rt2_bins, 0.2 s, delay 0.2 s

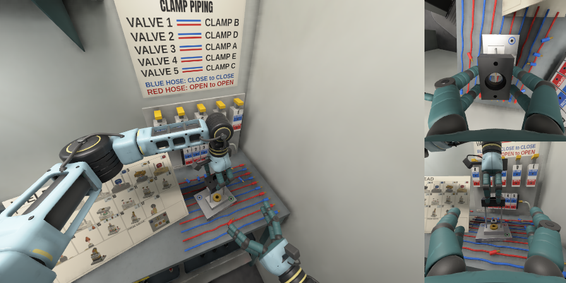R 357 -65 1011, 77 64 7, 64 -77 0, 112, tips 19 -66 131, 19 66 131, -19 66 131, -19 -66 131. L 479 48 1023, 0 -1 -100, 75 66 -1, 47, tips 19 32 130, 19 -31 131, -19 -31 131, -19 32 131. Base. Camera 138 13 1469, 77 12 -62, 16 -99 0

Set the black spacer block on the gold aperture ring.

0 128 128 128 128 128 128 0 128 128 128 128 128 128 128 128 128 128 128 128 128 128 125 128 128 128 181 128 128 128 128 128 128 128 128 128 128 128 128 128 128 128
